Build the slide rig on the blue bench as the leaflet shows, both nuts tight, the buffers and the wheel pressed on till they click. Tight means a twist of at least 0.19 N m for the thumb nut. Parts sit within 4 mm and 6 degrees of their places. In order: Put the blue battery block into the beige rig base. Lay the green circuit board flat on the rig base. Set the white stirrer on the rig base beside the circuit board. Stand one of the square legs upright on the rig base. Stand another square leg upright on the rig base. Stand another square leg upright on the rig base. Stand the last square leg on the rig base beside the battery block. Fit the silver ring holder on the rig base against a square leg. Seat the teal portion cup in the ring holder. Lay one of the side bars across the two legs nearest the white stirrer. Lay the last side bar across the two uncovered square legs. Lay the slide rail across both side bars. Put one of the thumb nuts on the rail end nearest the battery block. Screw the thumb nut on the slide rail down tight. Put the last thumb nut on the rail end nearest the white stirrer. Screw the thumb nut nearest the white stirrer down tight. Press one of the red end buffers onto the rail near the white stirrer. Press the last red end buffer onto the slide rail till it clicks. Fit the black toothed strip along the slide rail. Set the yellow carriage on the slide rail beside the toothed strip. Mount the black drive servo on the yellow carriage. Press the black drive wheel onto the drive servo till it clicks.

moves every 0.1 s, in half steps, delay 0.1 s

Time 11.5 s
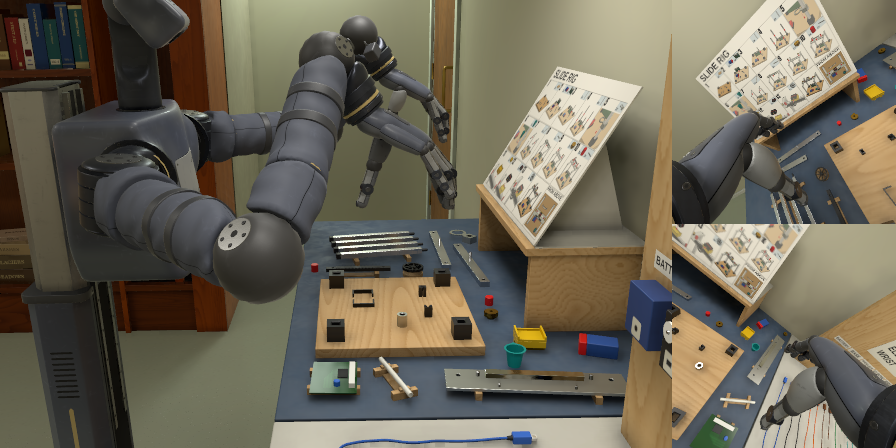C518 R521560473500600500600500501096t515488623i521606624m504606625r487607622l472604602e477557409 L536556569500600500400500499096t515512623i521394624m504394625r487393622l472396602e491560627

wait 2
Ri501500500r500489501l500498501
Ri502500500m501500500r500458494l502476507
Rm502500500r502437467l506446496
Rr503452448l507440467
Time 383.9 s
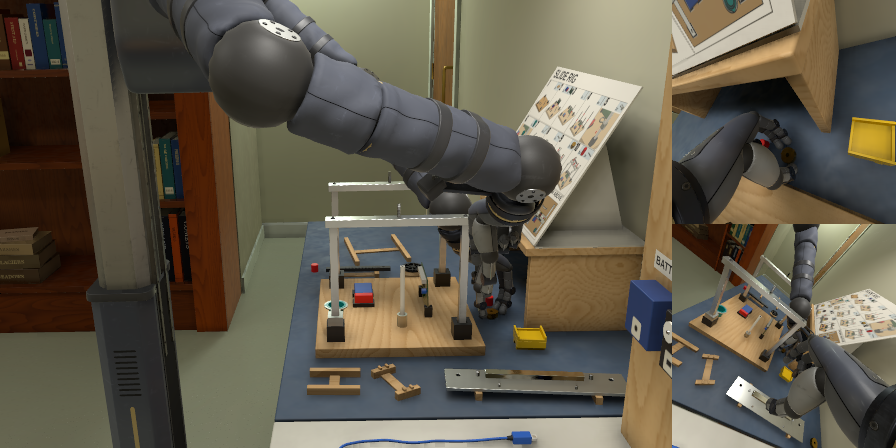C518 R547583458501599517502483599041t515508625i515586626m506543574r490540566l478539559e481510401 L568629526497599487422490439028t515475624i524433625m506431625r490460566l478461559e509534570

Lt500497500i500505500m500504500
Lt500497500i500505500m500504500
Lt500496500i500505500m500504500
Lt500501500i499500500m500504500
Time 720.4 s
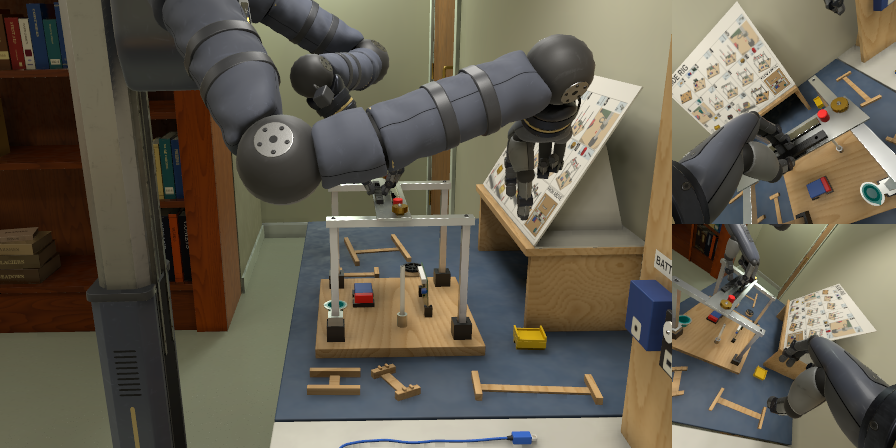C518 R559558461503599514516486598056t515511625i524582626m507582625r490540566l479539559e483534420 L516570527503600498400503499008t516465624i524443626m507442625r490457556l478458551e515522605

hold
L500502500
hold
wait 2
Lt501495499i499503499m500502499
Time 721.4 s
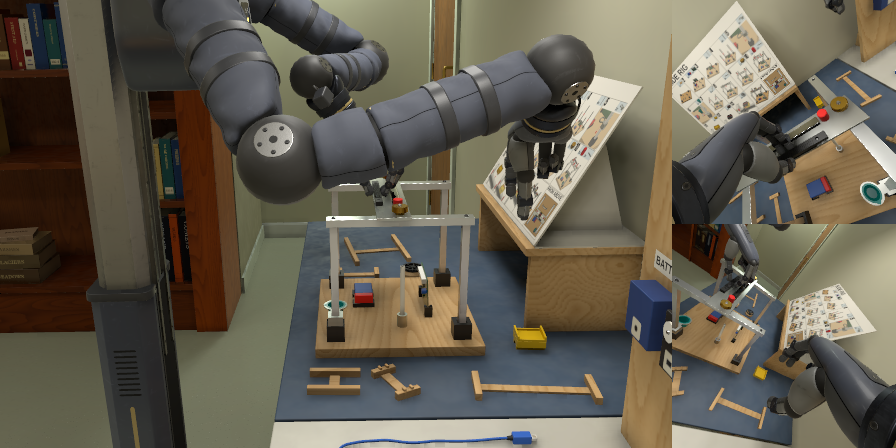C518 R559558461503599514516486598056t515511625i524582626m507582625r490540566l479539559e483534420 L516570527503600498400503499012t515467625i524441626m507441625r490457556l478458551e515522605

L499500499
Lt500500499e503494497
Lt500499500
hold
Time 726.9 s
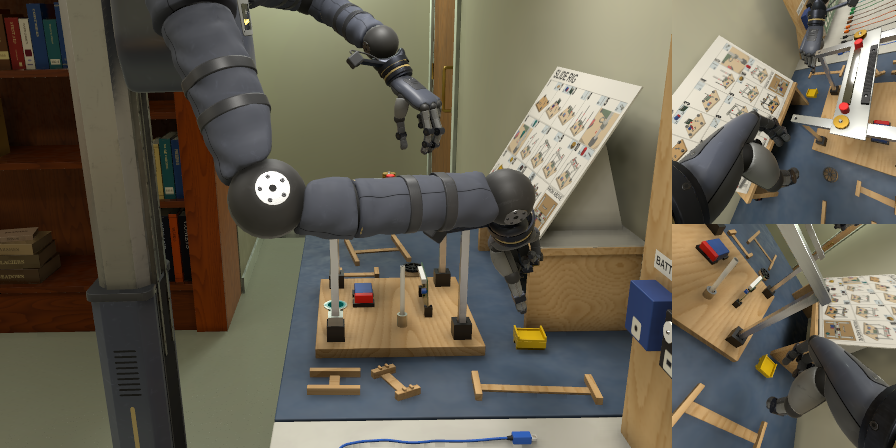C518 R567604483531595502508496600036t515511625i515581626m506544574r490540566l479539559e478550439 L539562578500600500432499573044t515483624i524424626m507423625r490460566l479460559e483484659

R515540531499500496500t500500499i500501500m500500501r500500501l500500501 L526540548500526500500
R516542529499500496500t500499500m500500501r500500501l500500501 L525536546500526500500t501502500i500497500m500498500
R517540531 L522534538500524500500
R517534534 L519530529500520500500t500502500
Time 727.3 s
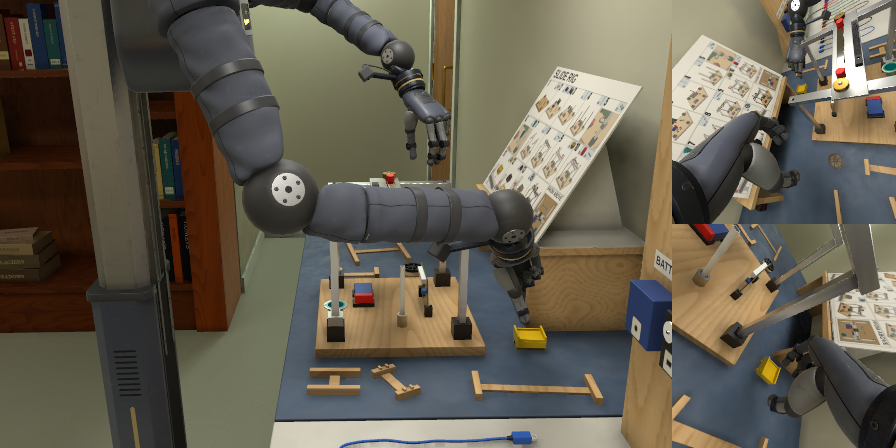C518 R570613490534594500508497600035t515512624i515581626m506544574r490540566l478539560e482551447 L545571589500600500448500585050t515485625i524421626m507421625r490460566l479460559e484485658

R519528529 L513522521500516500500m499499500
R517526522499500499500 L507514515499510499500t500501500
R512518514
R506512508 L499502501500502500500
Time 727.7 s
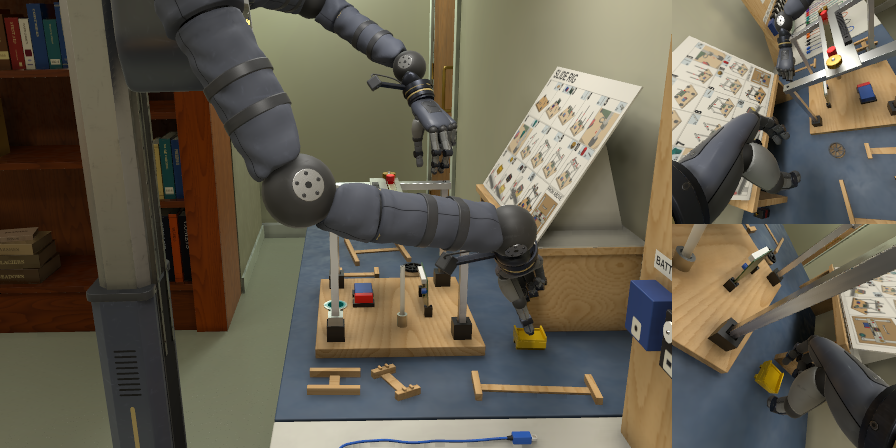C518 R574619496534594500508497600036t515512625i515582626m506544574r490540566l478539560e487551453 L548575593500600499456501590052t515487625i524420626m506420625r490460566l479460559e484488657

R501506504
hold
hold
R500502500
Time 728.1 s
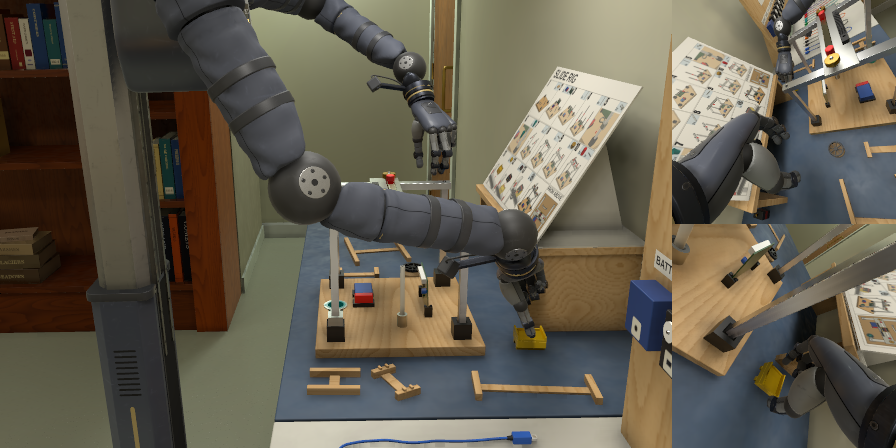C518 R575620497534594500508497600036t515512625i515582626m506544574r490540566l478539560e487551454 L547575593500600500457500590052t515487625i524420626m506420625r490460566l479460559e485488657

R501506501
R503510503
R506514503
R506514503
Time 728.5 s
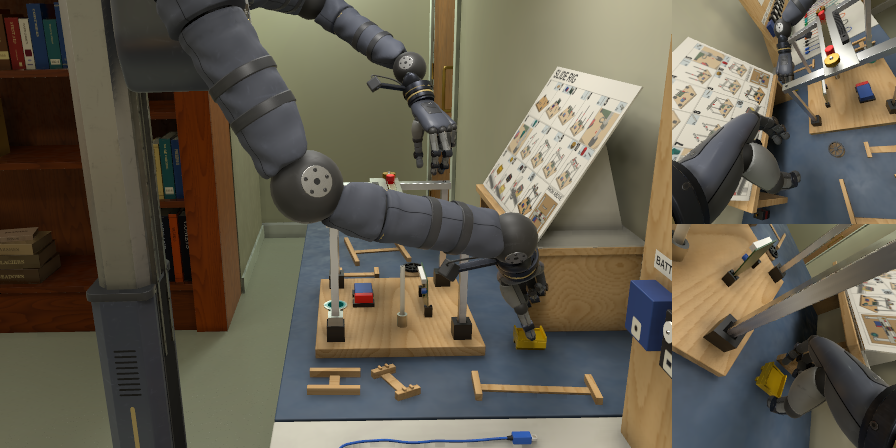C518 R576622497534594500508497600036t515512625i515582626m506544574r490540566l478539560e489550456 L547575593500600500457500590052t515487625i524420626m506420625r490460566l479460559e485488657

R503514503t500501500i500499500
R503512503
R504512501t500501500
R503510500
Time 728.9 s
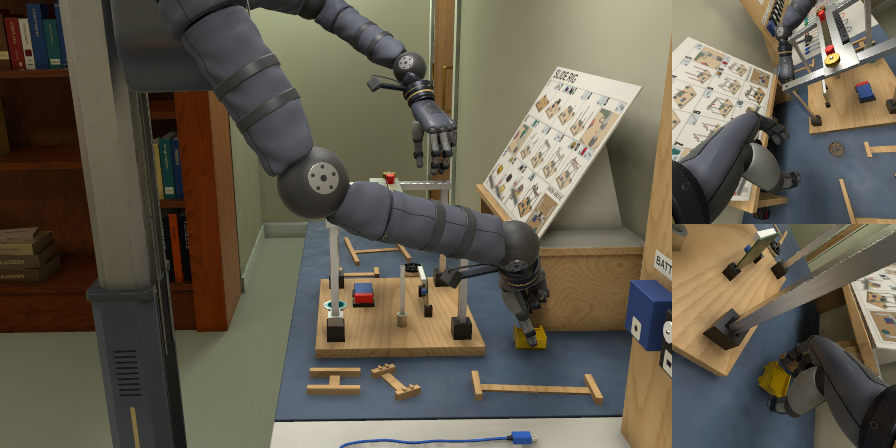C518 R577625498534594500508497600035t515513625i515581626m506544574r490540566l478539560e491550458 L547575593500600500457500590052t515487625i524420626m506420625r490460566l479460559e485488657

R501510499t500501500i500499500
R501510499
R503506500
hold
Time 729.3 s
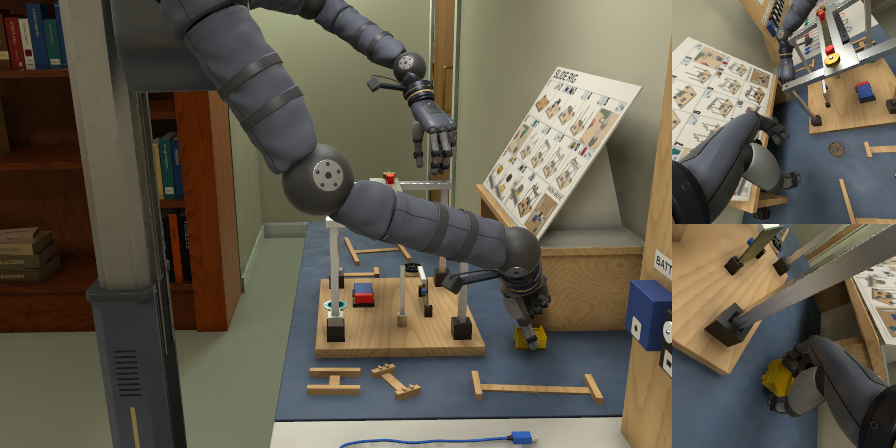C518 R577627498534594500508497600034t515513625i515580626m506544574r490540566l478539560e492549459 L547575593500600500457500590052t515487625i524420626m506420625r490460566l479460559e485488657

R500500500
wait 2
Rt500504500i500496500
Ri500495500
Rt500505500i500495500
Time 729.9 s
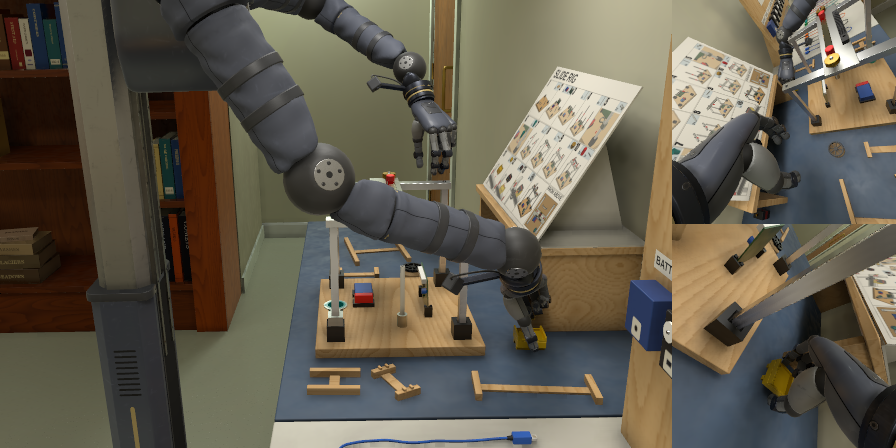C518 R577627498534594500508497600029t515516625i515577626m506544574r490540566l478539560e492549459 L547575593500600500457500590052t515487625i524420626m506420625r490460566l479460559e485488657

Rt500504500i500494500
Rt500504500i500494500
Rt500501500i500498500
Rt500505499i500495499m500500499r500500499l501500499
Rt500509498i500491498m500500497r500500497l501500497
hold
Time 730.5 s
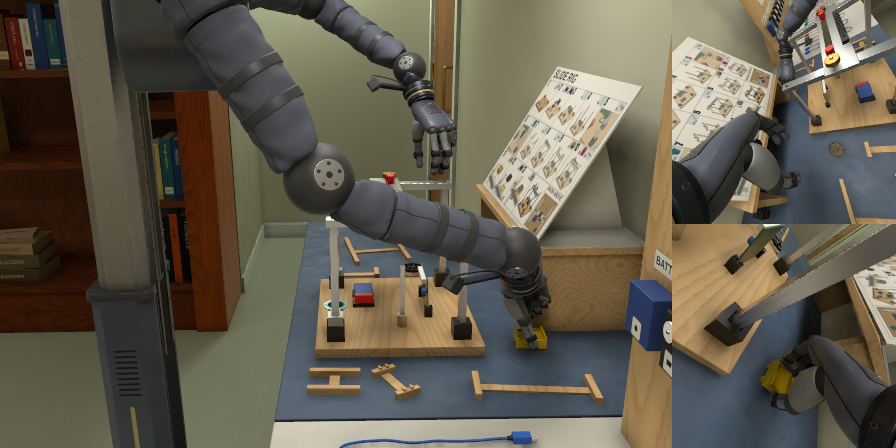C518 R577627498534594500508497600025t515519625i515573626m506544574r490540566l479539559e492549459 L547575593500600500457500590052t515487625i524420626m506420625r490460566l479460559e485488657

Rt500510498i501490498m500500497r500500497l501500497
Rm500500497r500500497
Rm500500497r500500497l500500498
Rm500500497r500500497l500500498
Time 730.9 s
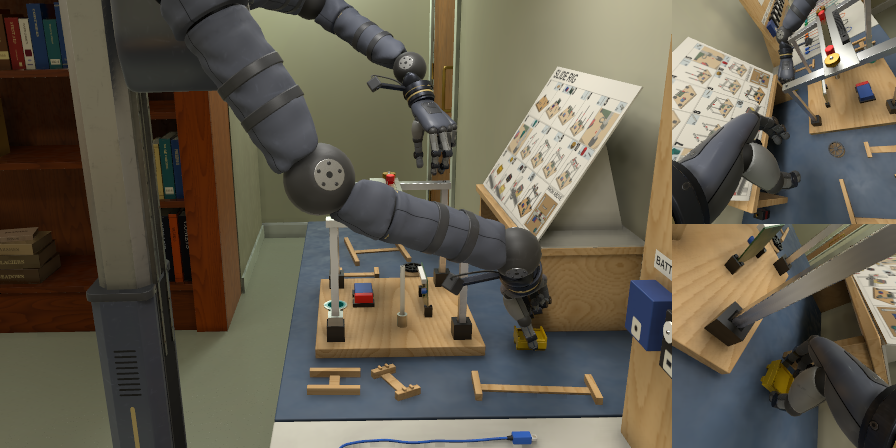C518 R577627498534594500508497600024t515519624i515572625m506544570r490540562l479539556e492549459 L547575593500600500457500590052t515487625i524420626m506420625r490460566l479460559e485488657

hold
Rm500500497r500501497l500501498
hold
Rm500500497r500501498l500501498
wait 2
R497492500m500501499r500501499l500501499
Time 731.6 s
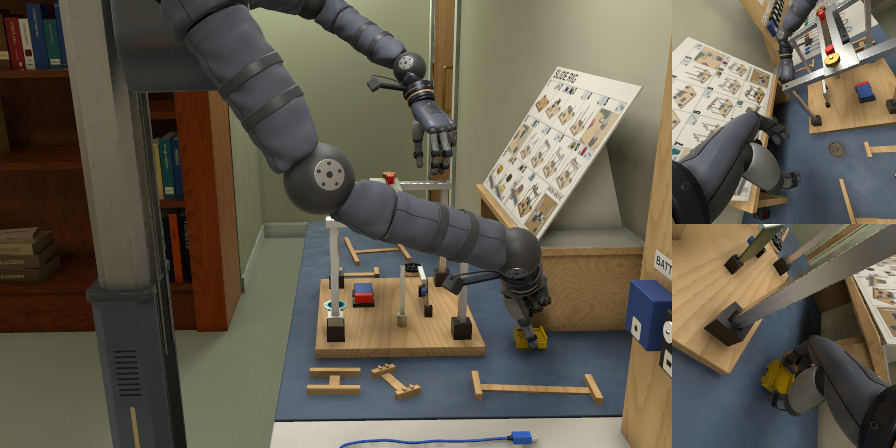C518 R577627498534594500508497600024t515519624i515572625m506544564r490541557l479541552e492549459 L547575593500600500457500590052t515487625i524420626m506420625r490460566l479460559e485488657

R494484497
R490478493
R489474489r499501499
R488472486
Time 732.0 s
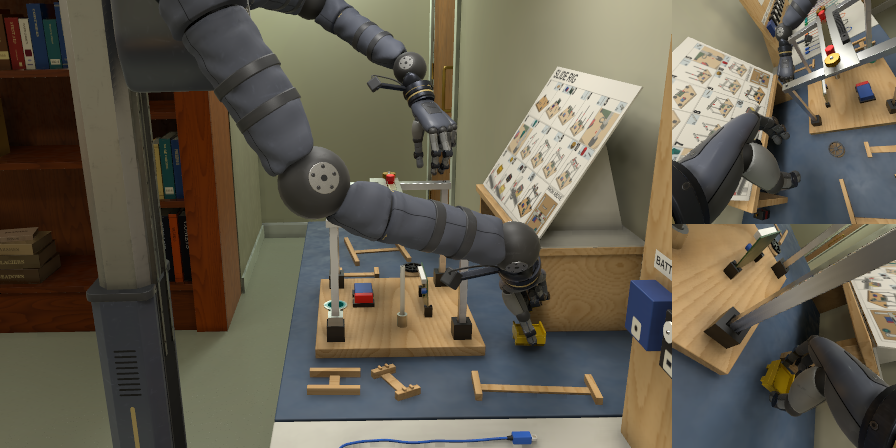C518 R576624497534594500508497600024t515519624i515572625m506545563r490542556l478542551e488550455 L547575593500600499457500590052t515487625i524420626m506420625r490460566l479460559e485488657

R486476483
R486478480
R483480480
R483478480
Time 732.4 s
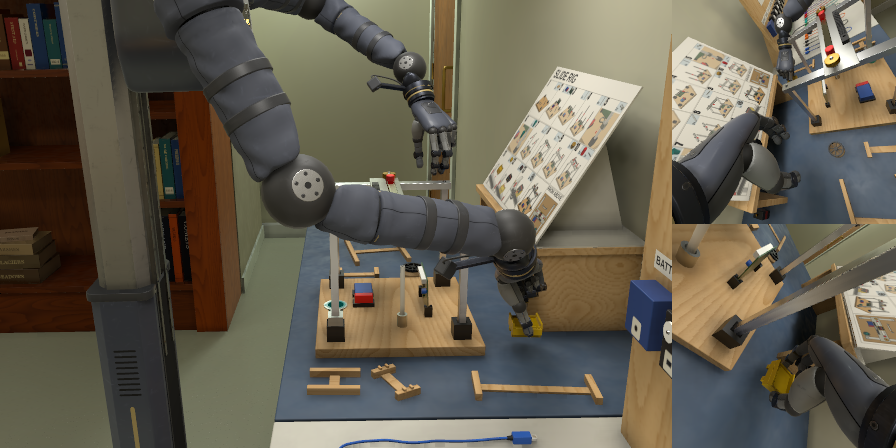C518 R573618493535594499508498600024t515519624i515572625m506545563r490542556l478542551e484551450 L547575593500600499457500590052t515487625i524420626m506420625r490460566l479460559e485488657

R481478482
R484480485
R487482485
R493486487
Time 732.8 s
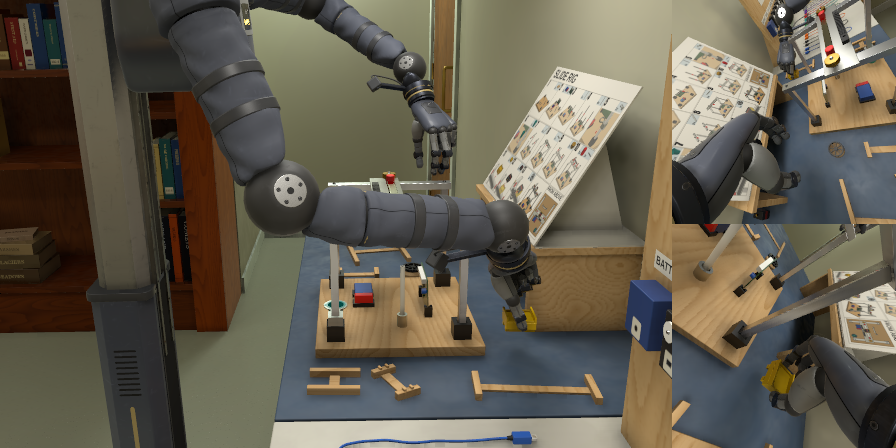C518 R569614489535594500508497600024t515519624i515572625m506545563r490542556l478542551e479551445 L547575593500600500457500590052t515487625i524420626m506420625r490460566l479460559e485488657

R496492493
R497496497
hold
R500500500
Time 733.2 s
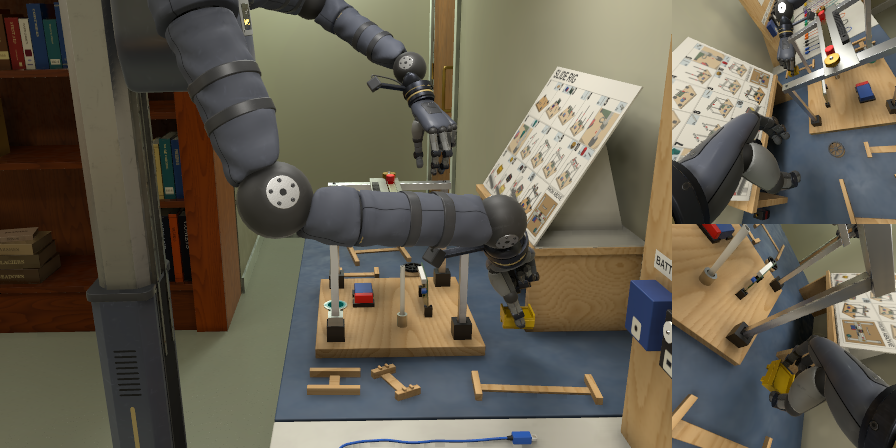C518 R568612488534594500508497600024t515519624i515572625m506545563r490542556l478542551e479551443 L547575593500600500457500590052t515487625i524420626m506420625r490460566l479460559e485488657

hold
R500498500
R498488493
R497476486500502500500
R494464477500504500500
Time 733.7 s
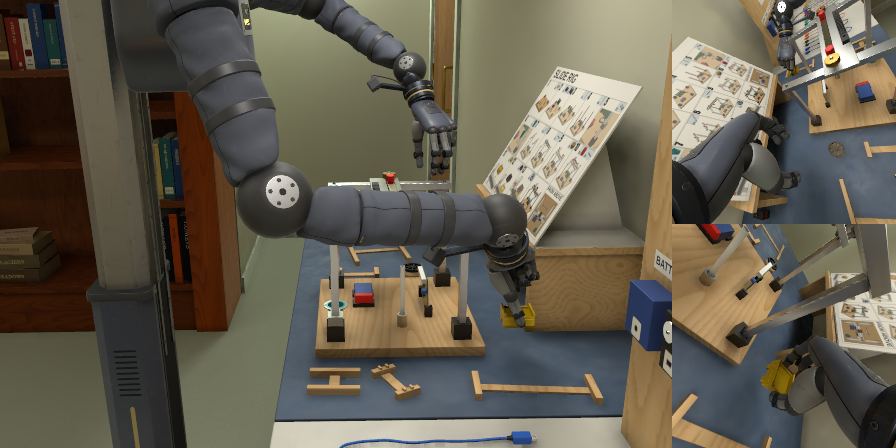C518 R568610487535594500508497600024t515519624i515572625m506545563r490542556l478542551e478551442 L547575593500600500457500590052t515487625i524420626m506420625r490460566l479460559e485488657

R491454472500506500500
R493448470500506500500
R493446470500506500500
R490446473501506501500
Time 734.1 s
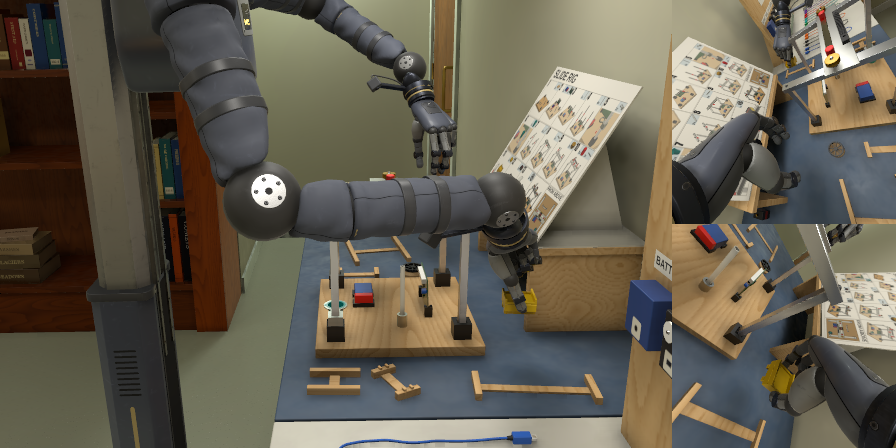C518 R566600481535594498513497599024t515519624i515572625m506545563r490542556l478542551e474549435 L547575593500600500457500590052t515487625i524420626m506420625r490460566l479460559e485488657

R488446475501506501500e483490478
R487446482500510500500
R483448492500514500500
R482446502500518500500
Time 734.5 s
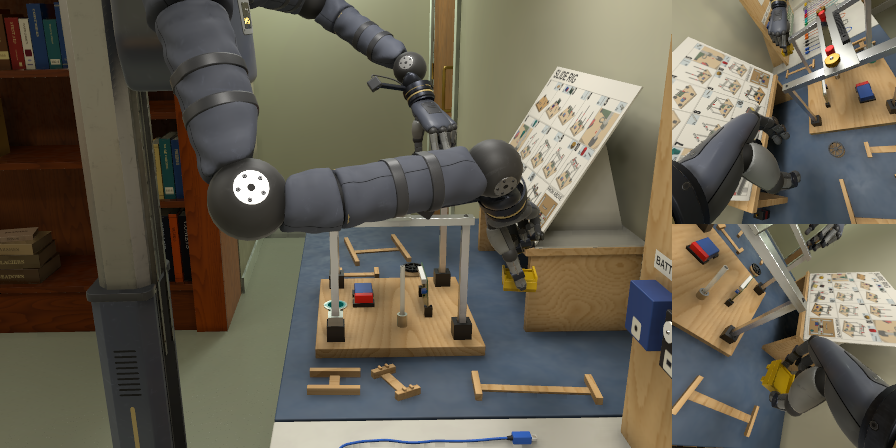C518 R564588476534594496519497598024t515519624i515572625m506545563r490542556l478542551e470547430 L547575593500600500457500590052t515487625i524420626m506420625r490460566l479460559e485488657

R480444506500522500500
R482444510500522500500
R483444509500522500500
R485440510500522500500
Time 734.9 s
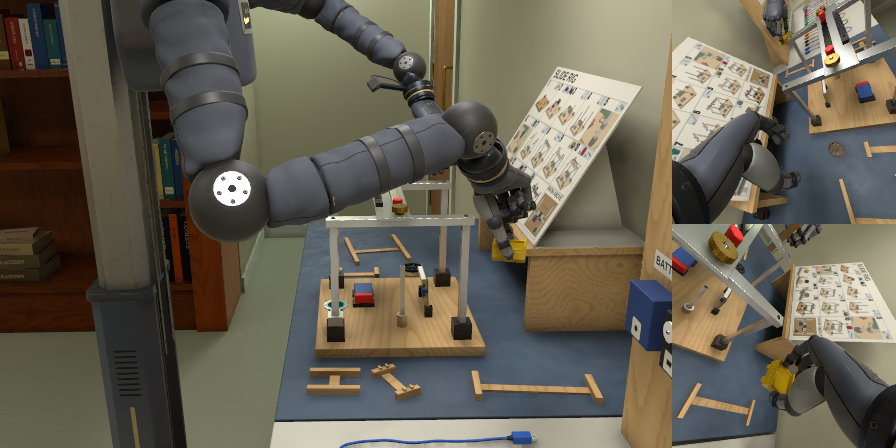C518 R559576477533594491534497594024t515519624i515572625m506545563r490542556l478542551e467548429 L547575593500600500457500590052t515487625i524420626m506420625r490460566l479460559e485488657

R485440513500522500500e500508514
R485442513500522500500
R483446514499522501500
R480454520499522501500
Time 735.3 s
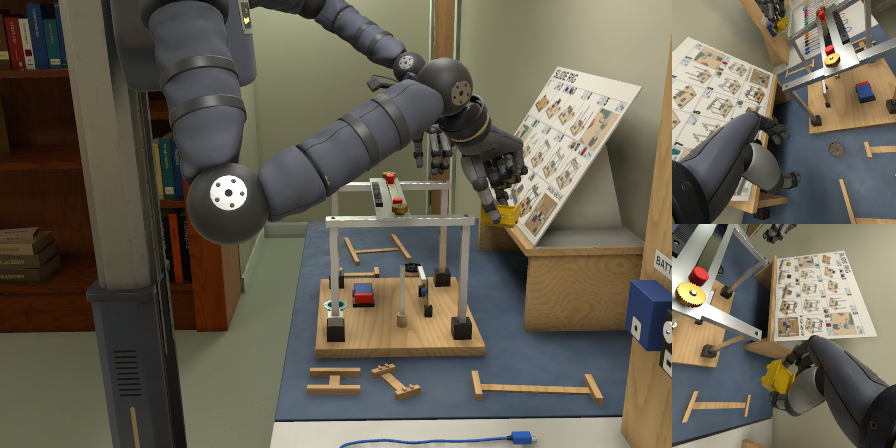C518 R556565479532594486548497588024t515519624i515572625m506545563r490542556l478542551e467549431 L547575593500600500457500590052t515487625i524420626m506420625r490460566l479460559e485488657

R479462527500524500500
R476474536500526500500
R475486543500526500500
R475492546500526500500
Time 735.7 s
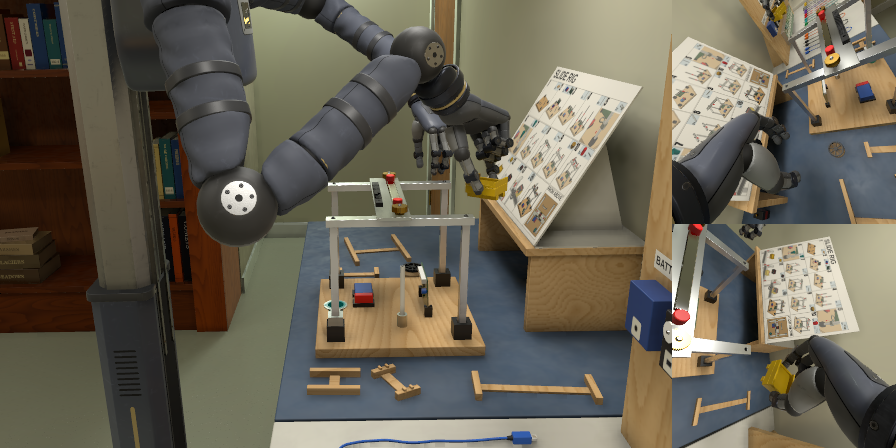C518 R551556486528594480565497576024t515519624i515572625m506545563r490542556l478542551e468553439 L547575593500600500457500590052t515487625i524420626m506420625r490460566l479460559e485488657

R475494546500526500500
R474494544499526501500
R474494544499526501500
R474492544500526500500
